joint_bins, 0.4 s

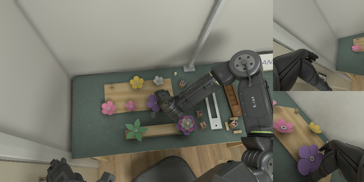R joints 101 33 -130 122 41 -72 121, 468 -133 35, 0 0 -100, 97 -26 0, 55, tips 13 -7 104, 13 85 105, 5 37 62, -8 33 55, -18 33 50. L joints 27 136 14 137 117 -68 66, 328 268 388, 0 0 -100, -94 -34 0, 81, tips 13 10 103, 18 -89 104, 3 -90 105, -11 -90 102, -24 -88 86. Torso joints 705. Base. Camera 246 120 979, 32 -19 -93, -51 -86 0

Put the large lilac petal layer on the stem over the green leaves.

128 128 128 128 128 128 128 133 128 134 129 128 122 128 128 128 128 128 128 127 128 128 127 128 128 128 128 128 128 128 255 128 128 128 128 128 128 128 128 128 128 128 128 128 128 128 128 128 128 128
